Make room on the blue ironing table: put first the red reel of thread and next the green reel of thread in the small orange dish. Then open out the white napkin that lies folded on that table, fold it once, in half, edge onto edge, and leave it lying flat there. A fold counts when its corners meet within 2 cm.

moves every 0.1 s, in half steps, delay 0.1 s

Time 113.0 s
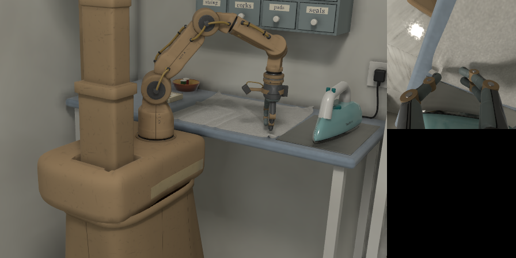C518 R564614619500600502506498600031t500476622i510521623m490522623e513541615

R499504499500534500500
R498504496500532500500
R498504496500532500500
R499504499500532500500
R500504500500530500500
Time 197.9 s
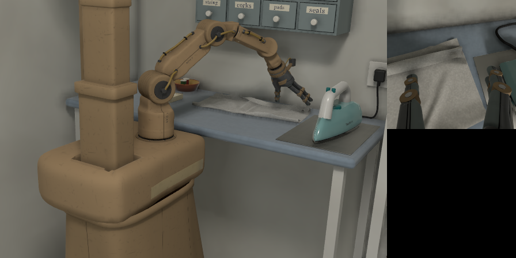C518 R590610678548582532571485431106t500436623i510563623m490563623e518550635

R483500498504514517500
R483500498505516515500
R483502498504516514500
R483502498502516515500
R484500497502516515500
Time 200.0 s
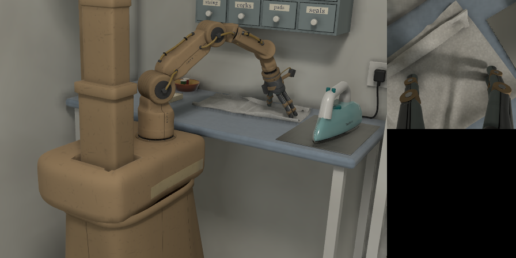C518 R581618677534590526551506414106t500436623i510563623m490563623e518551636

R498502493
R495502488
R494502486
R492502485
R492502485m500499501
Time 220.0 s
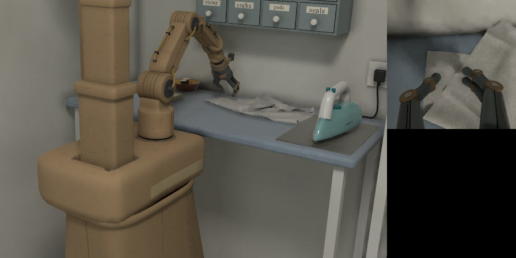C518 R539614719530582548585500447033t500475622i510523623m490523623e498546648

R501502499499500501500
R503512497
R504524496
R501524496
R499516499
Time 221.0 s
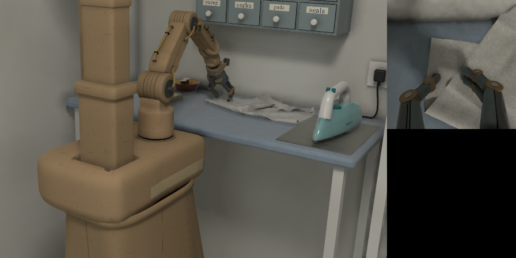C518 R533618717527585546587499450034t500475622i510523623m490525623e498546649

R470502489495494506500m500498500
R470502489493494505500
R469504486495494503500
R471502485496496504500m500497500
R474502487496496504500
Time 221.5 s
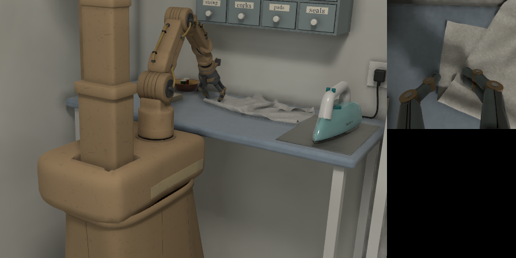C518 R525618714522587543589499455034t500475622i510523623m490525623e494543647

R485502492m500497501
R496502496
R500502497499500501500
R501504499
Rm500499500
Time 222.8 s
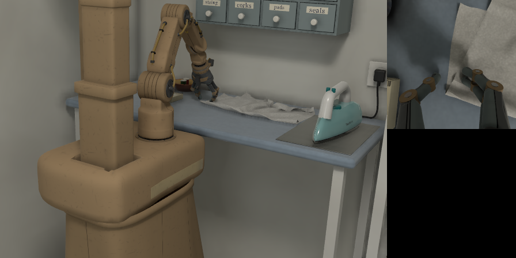C518 R518618710518590540591500459033t500475622i510523623m490523623e491540644

R478500480495496503500
R479500481495496503500
R482500481496496502500
R491500489
R498500496499500501500
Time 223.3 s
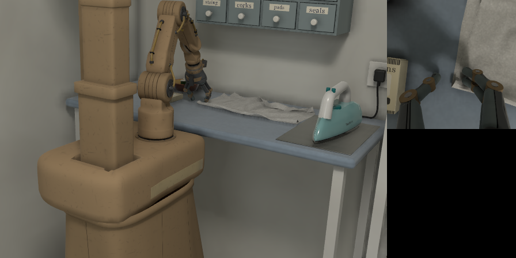C518 R511618705515592537593500462033t500475622i510523623m490524623e489538641

hold
hold
hold
R503484500497490497500
R503468497493478493500
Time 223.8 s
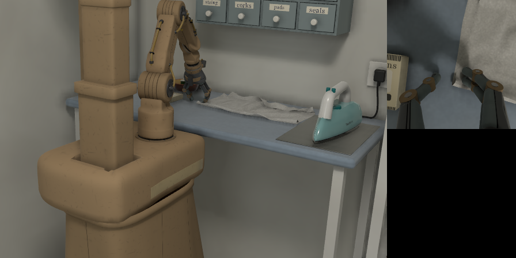C518 R511618704515592536593500462033t500475622i510523623m490524623e489538641

R505476494487462491500
R507490493481448486500
R507498493479440484500
R507500493478436486500
R507500493479434487500
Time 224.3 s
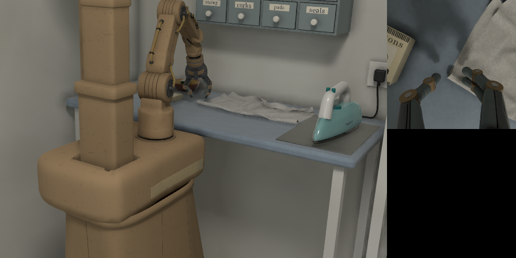C518 R511613703512595529599487501033t500475622i510523623m490524623e489537640

R507498493481434488500
R507498493481436491500
R507500493480436493500
R507500493481434494500
R508500491483438495500
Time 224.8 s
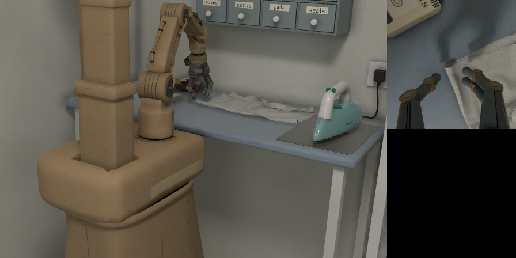C518 R513613701507598516578484560033t500475622i510523623m490524623e491540644

R512508492483454501500
R515514495485470505500
R510510498490484505500
R504504498
hold
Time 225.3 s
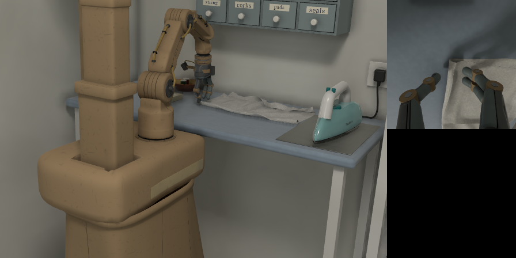C518 R515615699502600505550495587033t500475622i510523623m490524623e494544649

hold
R507508495496498502500
R511518494492496503500
R508520494493496502500
R504514498
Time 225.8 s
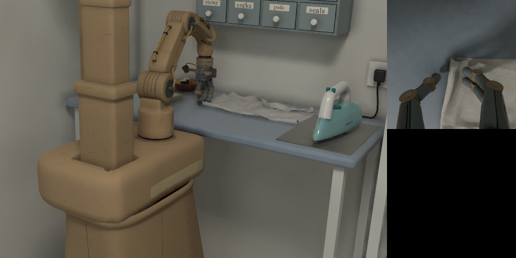C518 R516618698501600501548499588033t500475622i510523623m490524623e495546650

R501508499
hold
hold
R503502500499500501500
hold
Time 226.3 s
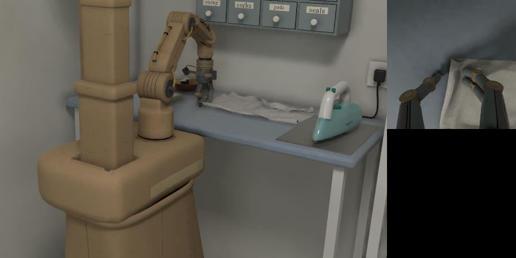C518 R516619698501600500547499588034t500475622i510523623m490524623e496546651

Ri500501501
Rt500502500i500498501m500498500
Rt500505500i500496500m500495500
Ri500495500
Rt500505500i500495500m500495500
Rt500505500i500495500m500495500
Rt500505500i500495500m500495500
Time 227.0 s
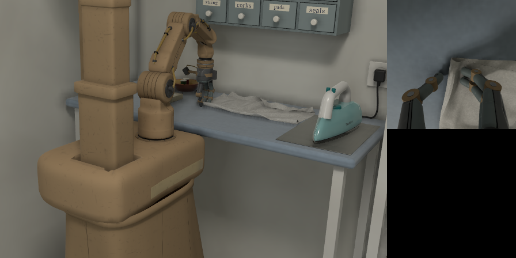C518 R516619698501600500547500588026t500480622i510521623m490520623e496547651

Rt500505500i500495500m500495500
Rt500505500i500495500m500495500
Rt500505500i500495500m500495500
Rt500505500i500495500m500495500
Rt500505500i500495500m500495500
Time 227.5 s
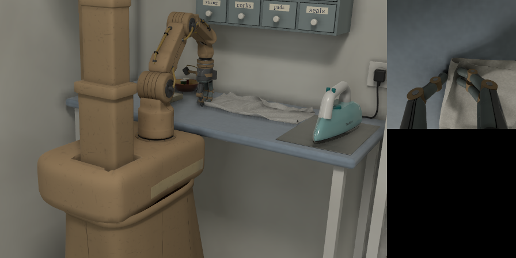C518 R516619698501600500547500588013t500487622i510515623m490514623e496547651

Rt500505500i500495500m500495500
Rt500505500i500495500m500495500
Rt500505500i500495500m500495500
Rt500505500i500495500m500495500
Rt500505500i500495500m500495500
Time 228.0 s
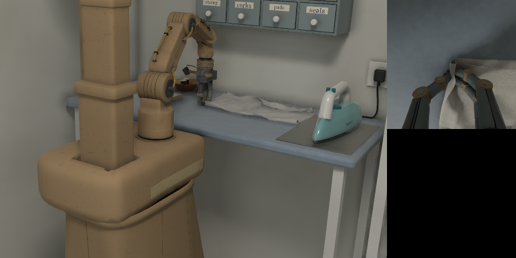C518 R516619698501600500547500588001t500494622i510509623m490508623e496547651

Rt500505500i500495500m500494500
Rt500501499i500494499m500498499
Ri500493499
Ri500493499
Ri500497499m500498499
Rt500507497i500495497m500495498
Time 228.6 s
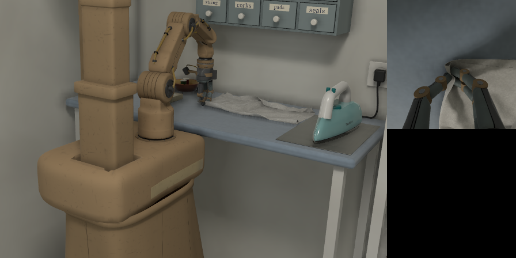C518 R516619698500600500547500588000t500495622i510505624m490507623e496547651

Rt500511495i500492496m500492497
Rt500513494i500490495m500490496
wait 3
R491502495500496500500
R482500490501492501500
R478500489500490503500
R478500486499490501500
R478500486500490500500
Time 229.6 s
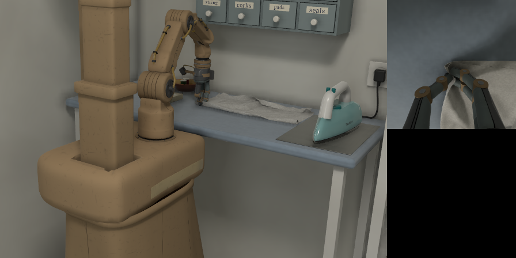C518 R513619696500600500543500590000t500496622i510505623m490506623e494545649

R479500487500490500500
R479500487499490501500
R479500487499488501500
R479500487500490500500
R482500487500492500500
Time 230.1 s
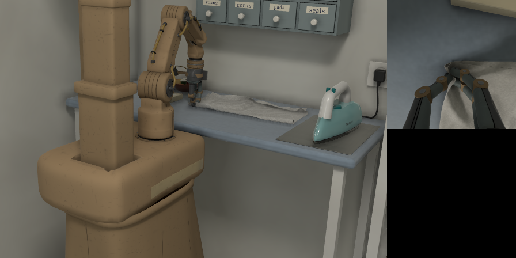C518 R507619693500600500534500594000t500496622i510505623m490506623e491541646

R491500492500494500500
hold
hold
hold
Ri500491496m500491496
Rt500500498i500501499m500501499
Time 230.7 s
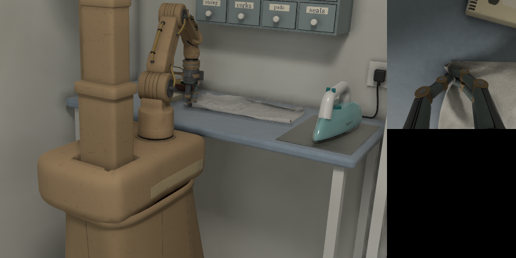C518 R504619691500600500530500596000t500496622i510505623m490506623e490540644

Rt500478502i500521502m500521502
Rt500468501i500535500m500532500
Rt500465500
Rt500476499i500530498m500527498
Ri500521497m500517498
Rt500495499i500513497
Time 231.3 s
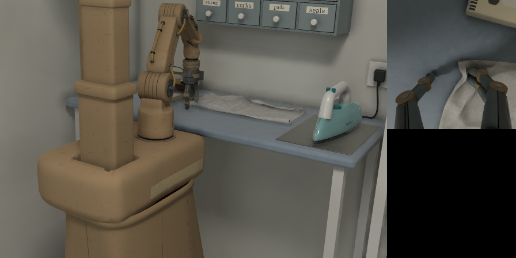C518 R504619691500600500530500596059t500463623i510536624m490535624e490540644

Ri500501499m500504499
R500498500i500496501m500499501
R500496500i500494502m500497501
R503494500i500496501
R503494500m500498500
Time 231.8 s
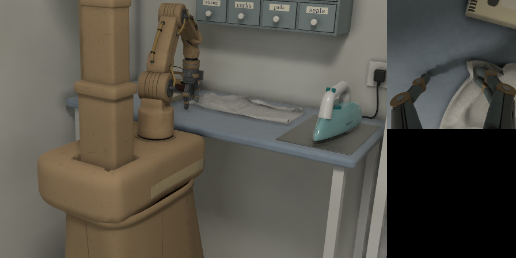C518 R504618691500600500530500596071t500458622i510544623m490544623e489540644

R503492500
R503488500
R504470498501504501500
R510454498503510500500
R524462497507526495500
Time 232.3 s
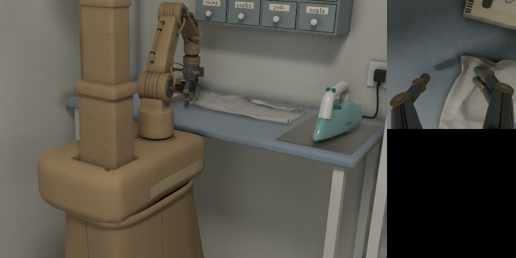C518 R504614691500600501531499595069t500458622i510542623m490542623e489539643

R540478498511544491500
R547490496514554491500
R548496494516556491500
R549498496518556492500
R548498497518554492500
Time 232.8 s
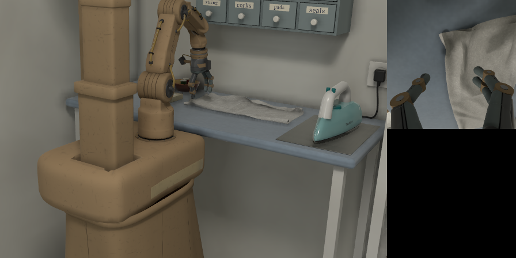C518 R514608690509599510565487575069t500458622i510542623m490542623e490536638

R548498497519554493500
R552498495521554495500
R562498491521554495500
R573498490522554493500
R583498488524554492500
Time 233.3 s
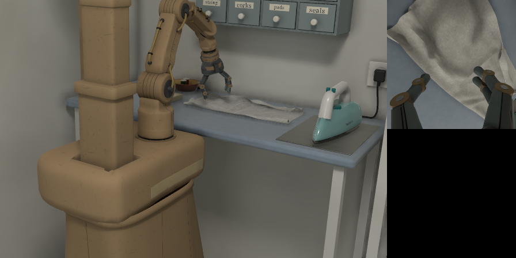C518 R528608689522595520591473530069t500458622i510542623m490542623e492535634

R593496486525552490500
R600496484526550489500
R600498484526550489500
R600498484528550490500
R597498484529546491500
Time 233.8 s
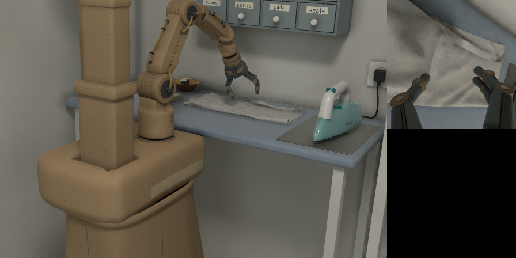C518 R553607686541587526590465476069t500458622i510542623m490542623e498537634

R586502488526538491500
R572508491522530493500
R554520497514518496500
R536526502505506497500
R519518503
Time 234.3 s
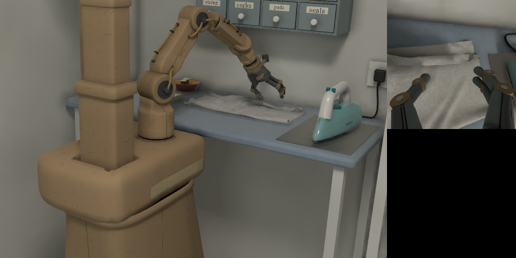C518 R574609683554579529576470442069t500458622i510542623m490542623e506541635

hold
R501502499
hold
R499500501
R484502512
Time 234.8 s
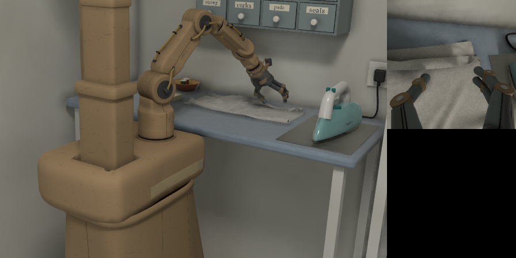C518 R576611683555578529575469442069t500458622i510542623m490542623e508543636

R467506525501500499500
R458508529
R457508531501500499500
R465510528501500499500
R474512520501500499500
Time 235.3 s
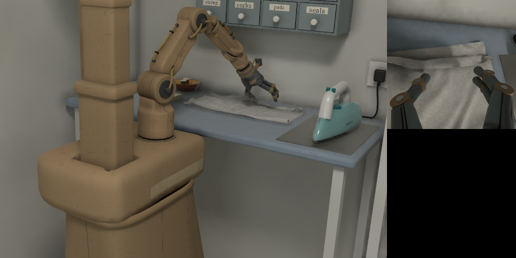C518 R568612689556577530575468441069t500458622i510542623m490542623e504542639

R482514514
R489514512
R499510510
R508506509
R513502509
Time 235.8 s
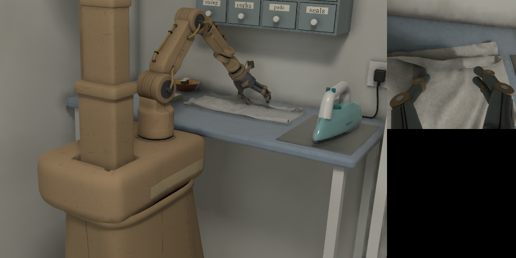C518 R563615694557576530574468441069t500458622i510542623m490542623e503543642

R516500509
R517498507
R517494505
R517492502
R517490499
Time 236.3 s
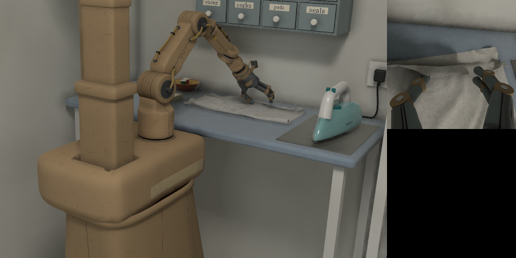C518 R567615696557577530574468441069t500458622i510542623m490542623e505545643

R511494499
R506498500
hold
hold
R507496501
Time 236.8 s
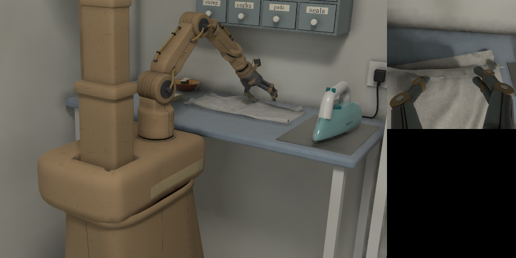C518 R569614696557577530574468441069t500458622i510542623m490542623e506546643

R514492502
R519494503
R519496506
R520498507
R520500507
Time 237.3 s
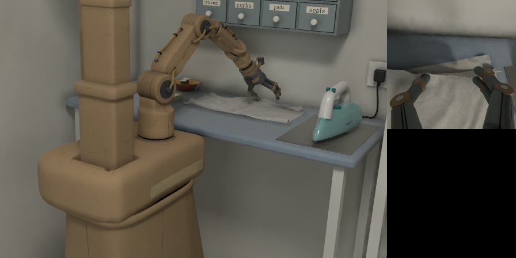C518 R573612697557577530574468441069t500458622i510542623m490542623e507547644

R513502506
hold
hold
hold
hold
R508504499
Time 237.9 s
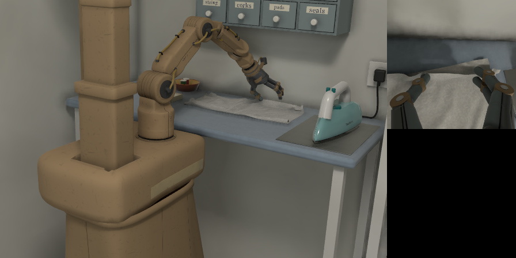C518 R575613698557576530574468441069t500458622i510542623m490542623e509549645

R516510500
R517512499
R514512496
R512508495
R512506495
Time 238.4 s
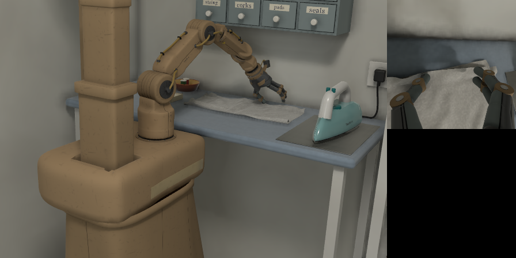C518 R578615698557577530574468441069t500458622i510542623m490542623e511551646

R508504497
hold
hold
hold
R508480494
R518462486
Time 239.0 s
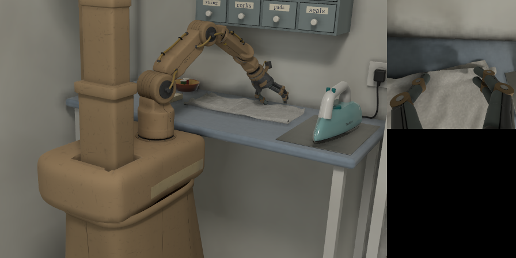C518 R579615697557577530574468441069t500458622i510542623m490542623e512552645

R534468471501500499500
R550482459501500496500
R560492454501502496500
R561498452501502496500
R557502454503500497500
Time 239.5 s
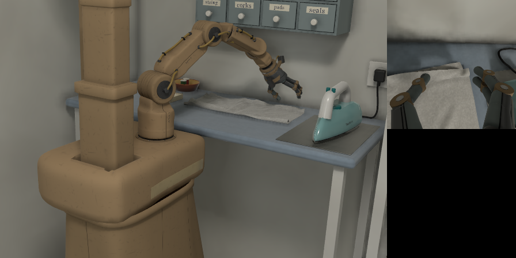C518 R591609688559575531573467441069t500458622i510542623m490542623e515552641

R553502459503500497500
R540508466
R528512477500500497500
R516508488
hold
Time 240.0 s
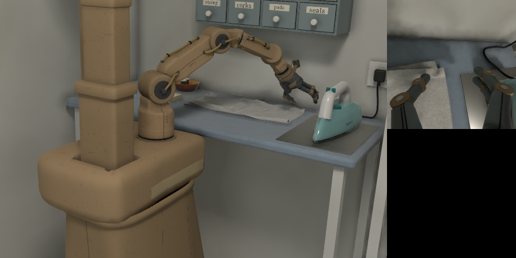C518 R602611679560573532573466440069t500458622i510542623m490542623e522556637

hold
hold
hold
R498510496
R497520492
R498520490
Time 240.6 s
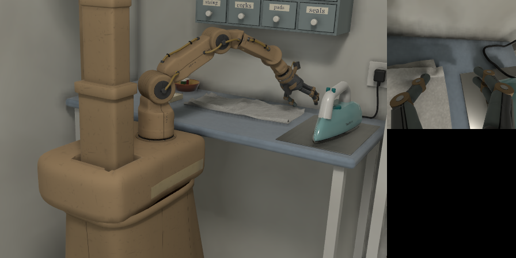C518 R601612679560573532573466440069t500458622i510542623m490542623e522556636

R497518492
R498514496
R501510499
R502506504
R501506508
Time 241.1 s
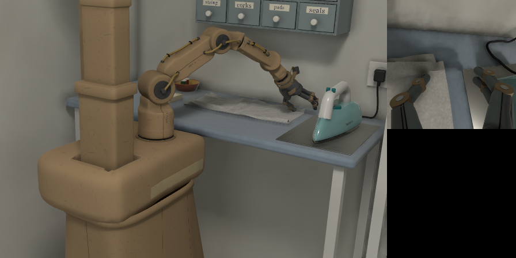C518 R601616677561573532573466440069t500458622i510542623m490542623e522556636

R502504515
R503504518t500497500
R501504520
R501504517t500496501
R502504513t500495501
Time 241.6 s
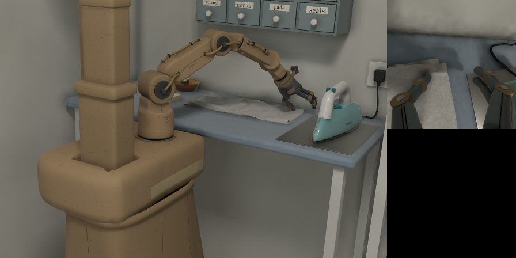C518 R601616681560573532573466440067t500460622i510542623m490542623e523558638

hold
Rt500494500
hold
R501500501t500490499i500503500m500503500
R495482503t500483499i500508500m500508500
R482462505t500478497i500514500m500514500
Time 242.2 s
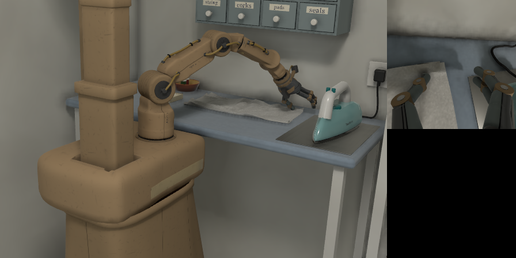C518 R601615682560573532573466440073t500455622i510543623m490543623e523558638

R456462517499496501500t500483499i500517500m500517500
R429474528500492503500t500491500i500511501m500515500
R416482535503492503500i500509500
R412488539502492504500m500503500
R410492541502492504500
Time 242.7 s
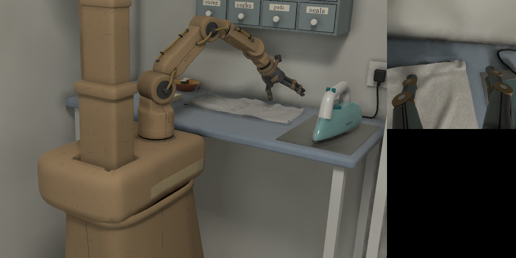C518 R584607689558573535576467444106t500436622i510562623m490563623e513548638

R412494542502490504500
R415496545500488506500
R418498550501484508500
R421500556501482511500
R423502560499480513500
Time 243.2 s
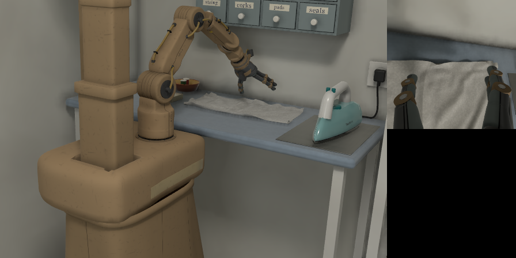C518 R561606701550576542583471452106t500436622i510563623m490562623e502541640

R424502561498478511500
R427504558499478510500
R438510549501482508500
R451516540502486507500
R465526530500492506500
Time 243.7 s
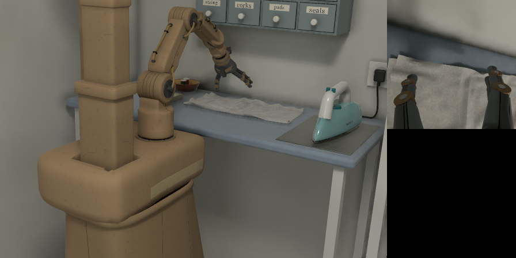C518 R541607716536580548592478468106t500436622i510563623m490562623e497542645

R477528523499496504500
R489518512
R497506503
hold
hold
hold
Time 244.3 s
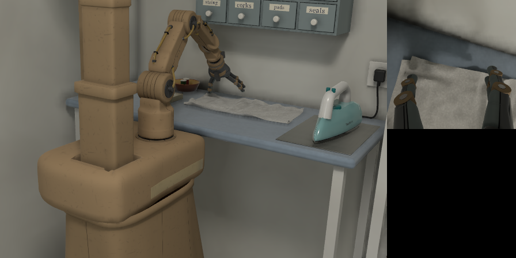C518 R537612720533581549593480470106t500436622i510563623m490562623e497545648

hold
R498512493
R495524488
R495524490
R498516496
R496508499
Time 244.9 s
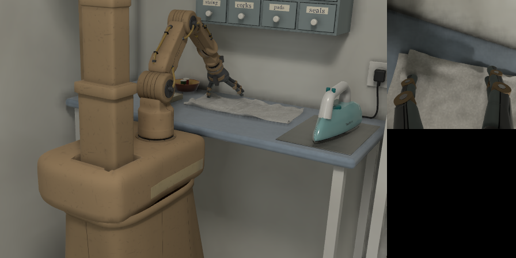C518 R536616718533581549593480470106t500436622i510563623m490562623e497545648

R493504499
R489504501
R485504502
R483504504
R485502502499500499500t500497500
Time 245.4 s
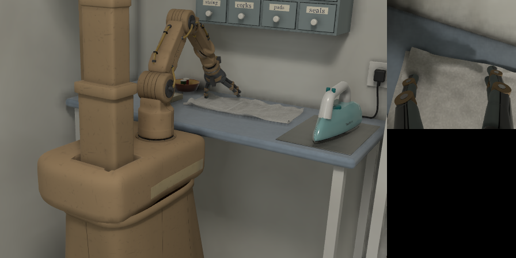C518 R532617718532581549593481470106t500438623i510563623m490562623e496544648

R490502502t500497499
hold
Rt500498499
hold
R503500500
R503484500t500498499
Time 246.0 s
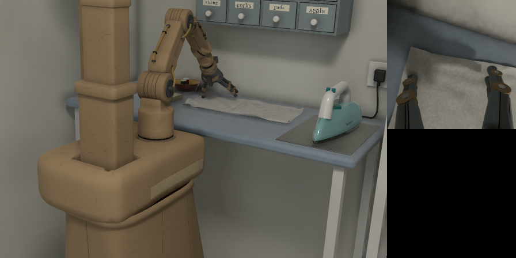C518 R530617719533581549593480470106t500437623i510563623m490562623e494544648

R499468499
R488460492497500503500t500500499
R476458484498498506500t500501500
R456458474496494510500
R436462464494494513500
